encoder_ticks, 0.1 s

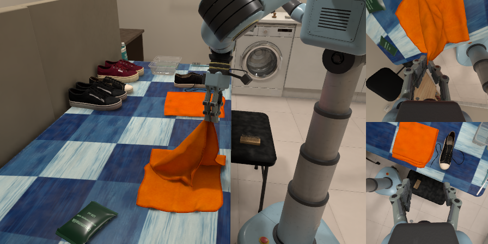R joints 47 5 74 29 -108 -61, 620 -190 1119, 18 39 -90, 94 -35 3, 75. L joints -42 75 135 47 -90 62, 152 440 979, -21 28 -94, 22 -92 -32, 2. Torso joints 603. Camera -406 968 1391, 70 -52 -49, -59 -81 1
2580,2103,2885,2374,818,1349,75,1565,2905,3587,2585,1025,2753,2,603

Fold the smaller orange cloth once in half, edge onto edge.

2579,2104,2887,2375,818,1350,75,1654,2867,3607,2654,998,2810,0,603
